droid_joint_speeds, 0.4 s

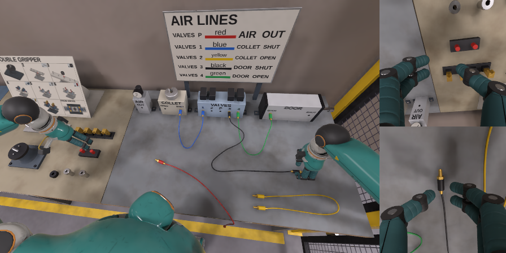R joints 53 99 -58 105 -86 76 20, 368 -492 53, -1 -7 -100, -100 -3 1, 22, tips 0 -20 145, 12 19 146, -12 19 147. L joints 76 96 -57 128 -78 85 132, 348 320 163, 10 -1 -100, 16 99 0, 40, tips 0 29 145, 12 -28 147, -12 -28 146. Torso joints 487. Base. Camera 106 -171 732, 51 14 -85, 13 -99 -8

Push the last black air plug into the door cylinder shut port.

[-0.01, -0.02, -0.01, -0.02, -0.01, -0.01, 0.02, 0.83, 0.000, 0.000, 0.000, 0.000, 0.000, 0.000, 0.000, 0.000, 0.000, 0.00, 0.00, 0.00, 0.00, 0.00, 0.00, 0.00, 0.69, 0.000, 0.000, 0.000, 0.000, 0.000, 0.000, 0.000, 0.000, 0.000, 0.000, 0.000, 0.000, 0.000]
